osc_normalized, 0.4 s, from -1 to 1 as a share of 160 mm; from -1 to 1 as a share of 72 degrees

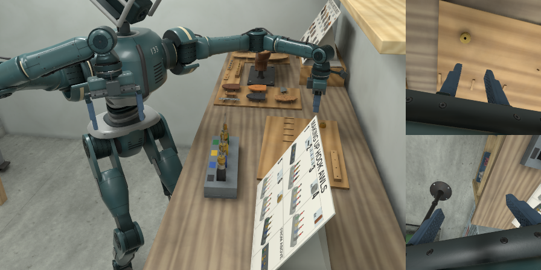R 428 -217 1115, 14 0 -99, 26 97 4, 110. L 427 584 930, 0 -1 -100, 66 -75 0, 41. Base. Camera 1298 -543 1565, -72 49 -48, 57 82 -2

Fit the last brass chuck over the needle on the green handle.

[0.000, 0.000, 0.000, 0.000, 0.000, 0.000, -1.00, 0.039, 0.223, -0.168, 0.000, 0.002, 0.041, 0.26, 0.000, 0.000, 0.000]
